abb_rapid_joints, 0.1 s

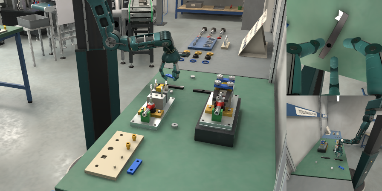R joints -77 8 90 37 -80 113, 100 393 66, 0 4 -100, 80 -60 -3, 43, tips 0 -30 153, 25 15 153, -26 15 152. Torso joints 837. Base. Camera 1621 4 699, -89 14 -43, 16 99 -2
MoveAbsJ [-77.2,8.5,90.5,37.3,-79.9,113.1], vmax, fine, tool0;
g_MoveTo 43.0;
Set_thumb [0.0,-30.3,152.8];
Set_index [25.4,14.7,152.5];
Set_middle [-25.7,14.9,152.5];
Set_torso [837.1];
Set_base [0.0,0.0,0.0];

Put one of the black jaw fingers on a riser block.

MoveAbsJ [-77.6,9.6,84.1,37.2,-77.5,111.2], vmax, fine, tool0;
g_MoveTo 43.5;
Set_thumb [0.0,-30.3,153.0];
Set_index [25.8,14.7,152.6];
Set_middle [-26.0,14.9,152.5];
Set_base [0.1,0.0,0.0];
